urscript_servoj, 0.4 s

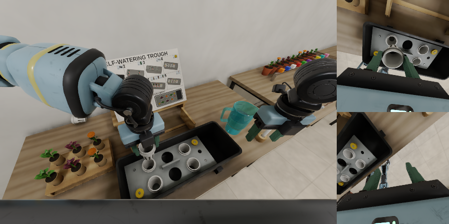R joints 117 70 -94 129 98 -93 60, 350 -303 1073, 1 0 -100, 0 -100 0, 69. L joints 127 25 -108 124 -77 73 -58, 328 70 1048, 0 1 -100, 46 -89 -1, 56. Torso joints 488. Base. Head 0 46. Camera 132 0 1413, 70 0 -72, 0 -100 0
servoj([2.0399, 1.2157, -1.6375, 2.2599, 1.7109, -1.6246, 1.0478]) # right
rq_move(95) # right
servoj([2.2160, 0.4311, -1.8781, 2.1717, -1.3435, 1.2715, -1.0181]) # left
rq_move(124) # left
set_torso([0.488])
set_base([0.000, 0.000, 0.0000])
set_head([-0.0008, 0.7985])

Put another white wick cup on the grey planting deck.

servoj([2.0458, 1.2164, -1.6333, 2.2622, 1.7147, -1.6279, 1.0500]) # right
servoj([2.1804, 0.1690, -1.8455, 2.0717, -1.3536, 1.2246, -0.8701]) # left
rq_move(147) # left
set_torso([0.487])
set_base([0.000, 0.000, -0.0001])
